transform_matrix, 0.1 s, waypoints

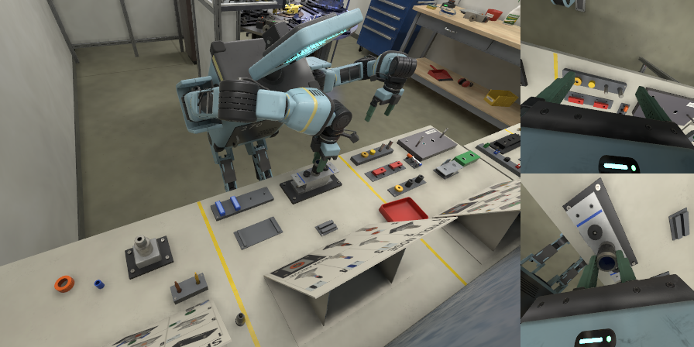R 407 66 118, 0 -1 -100, 96 -29 1, 32. L 299 453 162, 0 -1 -100, -1 100 -1, 110. Base. Camera 844 -456 734, -57 37 -73, 46 88 8
right matrix: 0.287 0.958 0.004 0.407 0.958 -0.287 -0.006 0.066 -0.005 0.006 -1.000 0.118; gripper: 0.032
left matrix: -1.000 -0.013 0.004 0.299 -0.013 1.000 -0.010 0.453 -0.004 -0.011 -1.000 0.162; gripper: 0.110
base: 0.000 0.000 0.000

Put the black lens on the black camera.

right matrix: 0.544 0.839 0.002 0.407 0.839 -0.544 -0.008 0.067 -0.005 0.006 -1.000 0.117; gripper: 0.000
left matrix: -1.000 -0.018 0.003 0.300 -0.018 0.999 -0.027 0.454 -0.003 -0.027 -1.000 0.161
